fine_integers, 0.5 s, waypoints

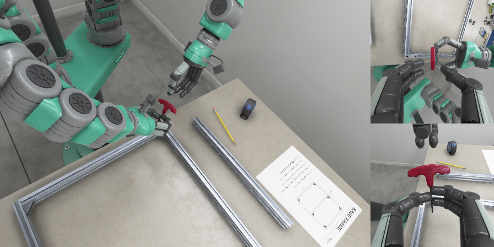R 516 -271 164, 33 69 -64, 91 -42 0, 0, tips 0 -9 129, 12 5 130, -12 5 130. L 538 -214 240, -27 -58 -77, -33 -69 64, 32, tips 0 25 146, 12 -24 147, -12 -24 147. Camera 652 -673 786, -9 55 -83, 94 31 11
51635,-27073,16404,-21068,-13390,-9862,0,0,-902,12918,1152,478,13036,-1151,496,13031,53778,-21383,23978,23976,-5384,-1953,3209,0,2531,14574,1152,-2388,14679,-1152,-2388,14679

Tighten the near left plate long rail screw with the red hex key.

51622,-27046,16342,-21045,-13416,-9848,0,0,-495,12702,1151,82,12818,-1151,102,12818,53138,-22857,22175,24144,-4841,-2089,3240,0,2571,14508,1151,-2362,14692,-1152,-2361,14692
